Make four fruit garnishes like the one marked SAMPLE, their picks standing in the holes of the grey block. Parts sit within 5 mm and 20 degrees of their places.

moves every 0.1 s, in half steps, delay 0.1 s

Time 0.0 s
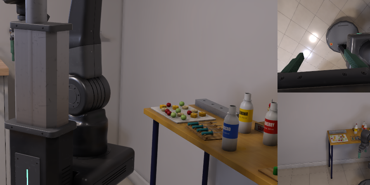C513 R406566649500600500590500457110e464469588

hold
R502500499 B503501500
B510504500
B521508500
R502500506 B532512500
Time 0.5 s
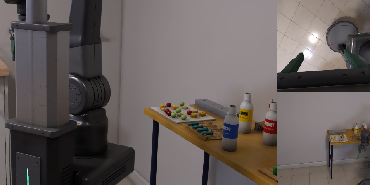C513 R406566652500600500590500457110e464469592

B541516500
B549519500
B555521500
B559523500
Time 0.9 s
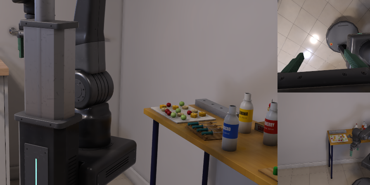C513 R408566674500600500590500457110e466469614

B562524500
B564525500
B563524499
B560523499
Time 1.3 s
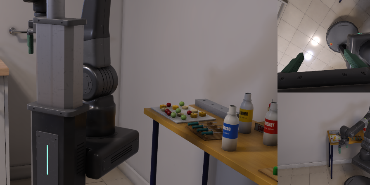C513 R411566707500600500590500457110e468469642

B555521500
B549519500
B541516500
B532512500
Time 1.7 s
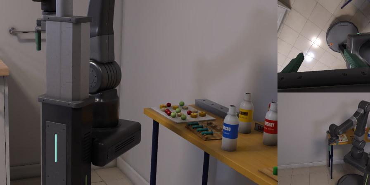C513 R412566726500600500590500457110e470469665

B522508500
B511504500
hold
hold
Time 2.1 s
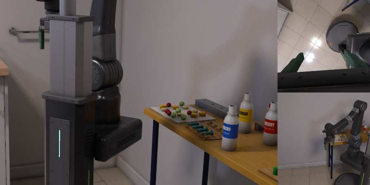C513 R413566732500600500590500457110e471469671

hold
hold
hold
R502504499
R502514499e500516500
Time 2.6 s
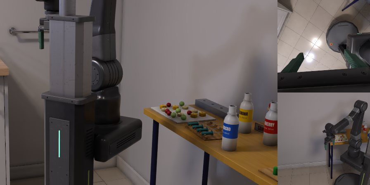C513 R413566732500600500590500457110e471469671

R501530502e500532500
R501542502e500542500
R502552499e497542502
R502552499e497542502
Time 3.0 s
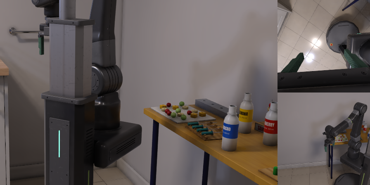C513 R413575732500600500590500457110e470477671

R501544502e498542501
R501538502e500542500
R502538499e502542499
R502540499e502542499
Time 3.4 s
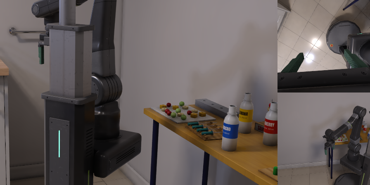C513 R413585732500600500590500457110e470486671

R502542499e500542500
R501542502e500542500
R501540502e500542500
R503532500e503542498
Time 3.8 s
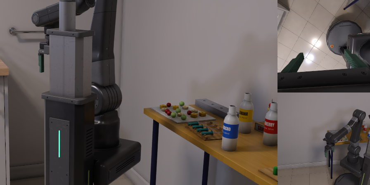C513 R413593732500600500590500457110e470495672

R502520499e506534495
hold
hold
hold
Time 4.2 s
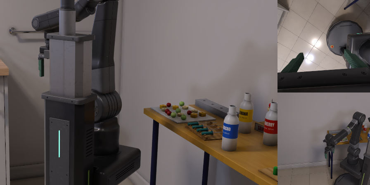C513 R413595732500600500590500457110e471499671

hold
hold
E494501
E474503
E446506
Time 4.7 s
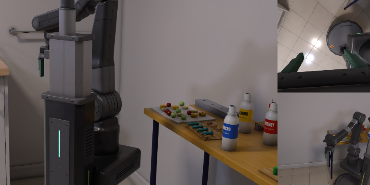C513 R413596732500600500590500457110e471499671

E426508
E426508
E449506
hold
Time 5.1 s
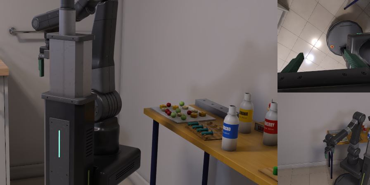C513 R413596732500600500590500457110e471499671

hold
hold
hold
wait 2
R521500511500502500500
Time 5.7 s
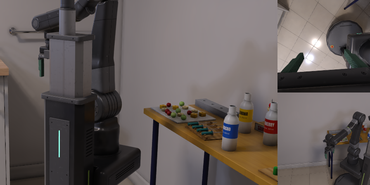C513 R413596732500600500590500457110e471499671

R544498523500504500496
R567496536500506500500
R581496544500508500493
R587496546500510500500
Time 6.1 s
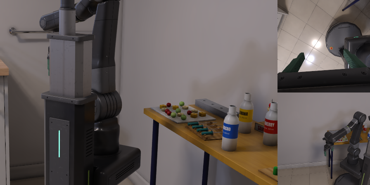C513 R425595739500600500588500453103e472499669

R587496546500510500500
R587496546501510498500
R587498546501510498495
R585498545501508498500
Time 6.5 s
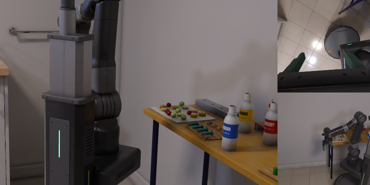C513 R443595748499600499584500446098e471499668

R585496542501508498497
R585498542501510498500
R583498541501510498497
R581500540501510498500
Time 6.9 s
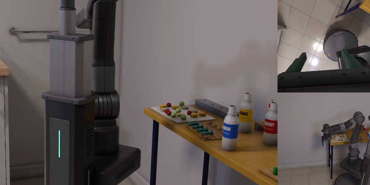C513 R461594757499600500581501441092e469499673

R580500539501510498500
R578500538501510498500
R577500535501510498495
R578502530501512498500
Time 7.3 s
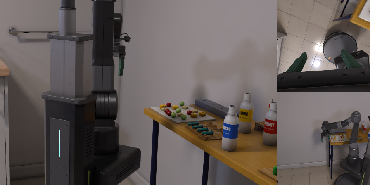C513 R478594765499600500576501435087e468499680

R581502525501514498497
R585502516499514497500
R587500508499514497500
R587502501500516500500
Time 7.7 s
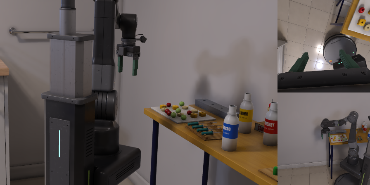C513 R495595769500600500569500428084e471500687

R588502492500516500495
R591502484501516498500
R592500478501514498500
R593502469501514498500
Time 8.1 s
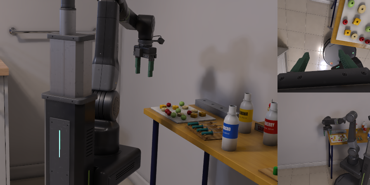C513 R517595765499600500559501419079e475501691

R595504466498516499495
R595502463498516499500
R596502461499516497497
R597504455501516498500
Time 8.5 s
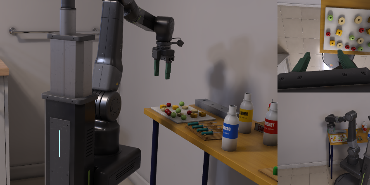C513 R538596757500600500549500413071e480502693

R594504456500514500500
R574504462498510499500
R549502474499508497500
R523500486
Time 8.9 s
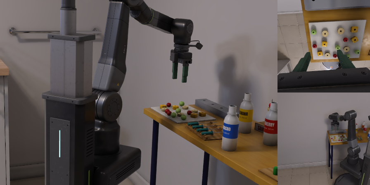C513 R552597750500600500542500409071e487503695

R506498494500502500503
hold
hold
hold
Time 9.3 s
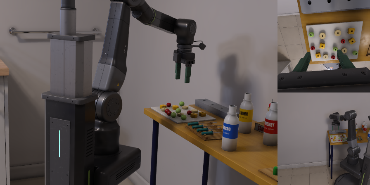C513 R552597750499600500542500409074e487503695

R498500499498500499497
hold
hold
hold
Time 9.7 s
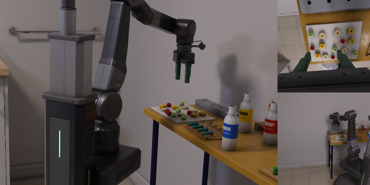C513 R552597750500600499542499409070e487503695

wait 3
R498498499
hold
hold
R506502480502500501497
R512506458501502503492
R522512436498502503500
R527514424498502503487
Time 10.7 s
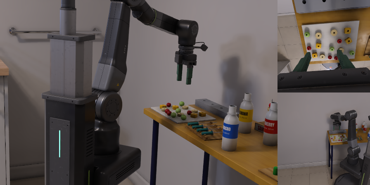C513 R555598743498600499541500409062e488503693

R531516418500502504500
R532516416497504505495
R534516417497504505500
R530516422497502505500
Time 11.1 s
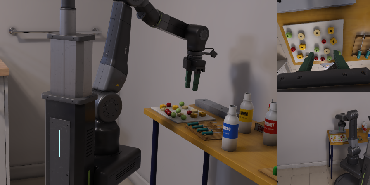C513 R563602723494600498539501408052e491503689

R524510437498502503500
R515506457
R507502478
R500500493497500501503
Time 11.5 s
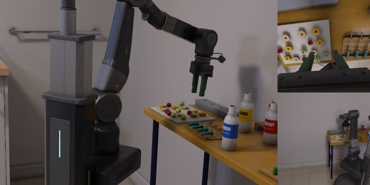C513 R566604715492600498538501408052e493503687

R498500499499500502503
R500500500500500500503
R498498499500500500495
R497498501
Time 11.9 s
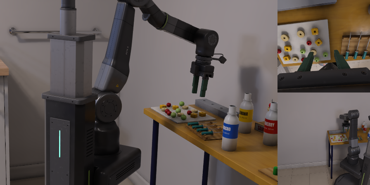C513 R566604715492600497538501408055e494503688

hold
R498500499501500498505
hold
hold
R496504491497500505500
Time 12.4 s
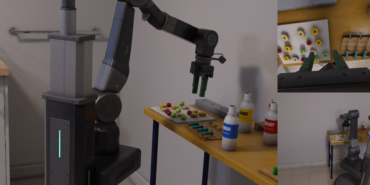C513 R566604715492600498538501408050e493503687

R497512479495502511493
R497520467494502517500
R495524459492502521496
R493526455491502522500
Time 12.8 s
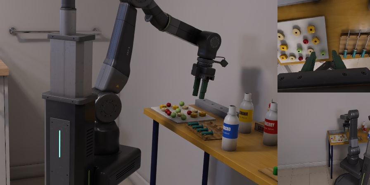C513 R566607710483598494538501407039e500505689

R493524455491504522495
R493524455491504522500
R493524455491504522496
R493524455492502523500
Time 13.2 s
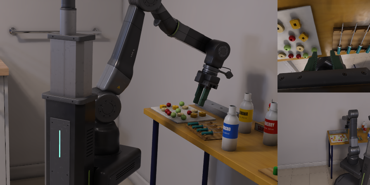C513 R564612700466593488535501406030e509508690

R493522458492502523496
R495522456491502522500
R495522459492502521500
R495516466492502516500
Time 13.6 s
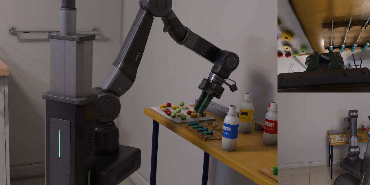C513 R564618691451586484533501406026e520513690

R496510476495502511500
R496504488497500505500
R498502496499500502503
hold
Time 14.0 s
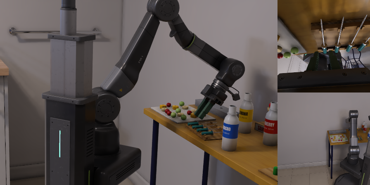C513 R563620687445581482532500405026e523515690

hold
R498498499500500500495
hold
hold
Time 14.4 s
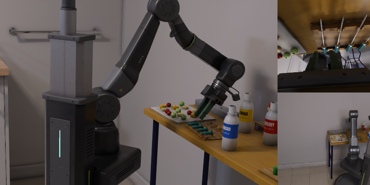C513 R563620687444581482532501405029e523515690

R497500501500500500505
hold
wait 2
R497504498
R490510496
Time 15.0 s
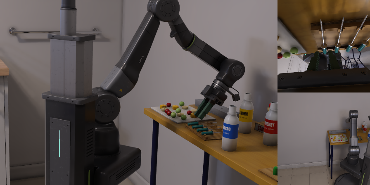C513 R563620687444581482532501405024e523515690

R487516494
R483520494
R484522492498500499500
R484520492
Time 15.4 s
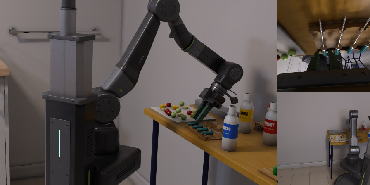C513 R560625685444581481532500405024e524516690

R485516493
R489510495
R494504498
hold
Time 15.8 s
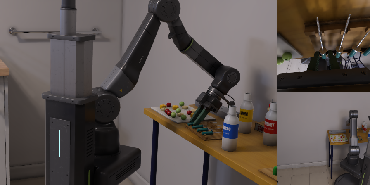C513 R558627684444581481532500405024e524516691

hold
R500502500
R500504500500500500492
hold
hold
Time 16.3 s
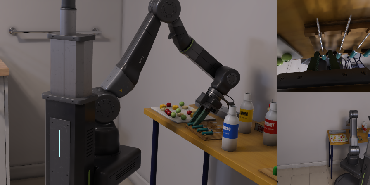C513 R559628685444581481532500405022e525516691

R498498499500500500492
R498498499500500500493
R498498499500500500494
hold
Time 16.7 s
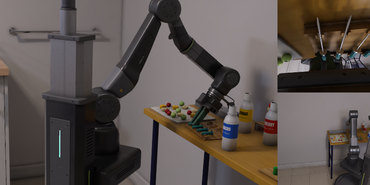C513 R559628684444581481532500405011e525516691

hold
R497500501500500500495
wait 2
R498488499
R498474499
R497464501
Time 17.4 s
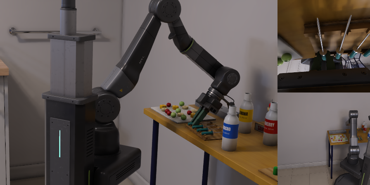C513 R559626684444581481532500405011e523515690

R497460501499502497500
R501462506500506488500
R504468509504512479500
R506470516505514473500
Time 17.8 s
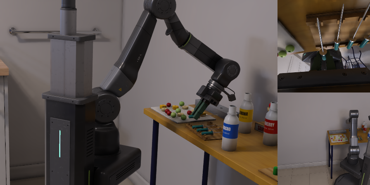C513 R559619685448584483529498404011e516511688

R509470520504516472500
R513470525504516472500
R514472530504514472500
R515474533504514472500
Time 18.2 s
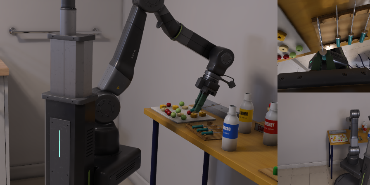C513 R562612690465593491517497402011e504506685

R515476533505516473500
R516478534505516473500
R519482533504516472500
R521486534504514472500
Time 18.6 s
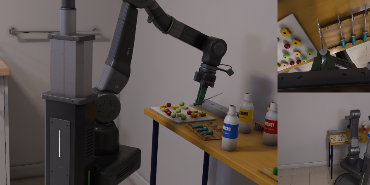C513 R565608697484599496506497400011e495503684

R522488533504514472500
R524492529502514471500
R528498527500512469500
R532498528498510470500
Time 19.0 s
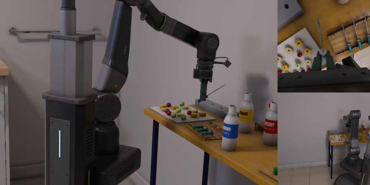C513 R572606704508600498494499400011e490502683

R537498528495510471500
R543500532493510470500
R549500535494510468500
R550500537494510468500
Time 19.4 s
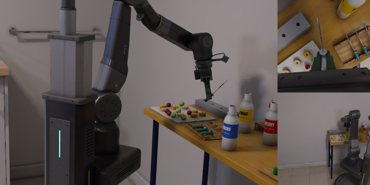C513 R579606710526596493487497401011e491502686

R551502535494508468500
R554502534493508470500
R552502533493510470500
R551502532494510468500
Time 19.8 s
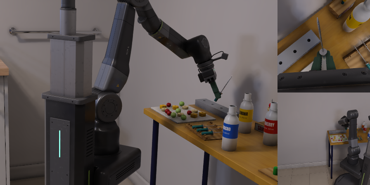C513 R591606718546588486479496402011e497505693

R547504530494508468500
R543504525493508470500
R537504521495510471500
R530504517496510469500
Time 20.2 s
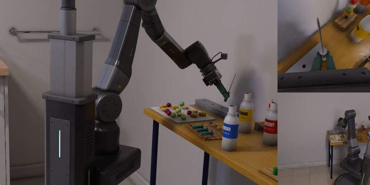C513 R601607724563575479471497404011e504508700

R523506512496508469500
R513510506494506475500
R506514502496504483500
R501526498498502492500
